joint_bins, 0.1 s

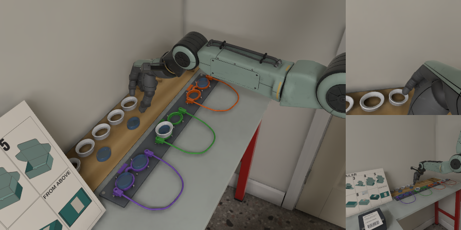R joints 6 8 81 -6 -46 38, 675 -48 806, 23 24 -94, 81 -58 5, 36, tips 20 18 149, 19 94 150, 8 52 89, -13 49 80. Torso joints 736. Base. Camera 218 587 1428, 36 -66 -66, -88 -47 0

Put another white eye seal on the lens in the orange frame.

126 131 123 119 129 146 79 128 128 128 128 128 128 128 128 128 128 128 128 128 128 128 128
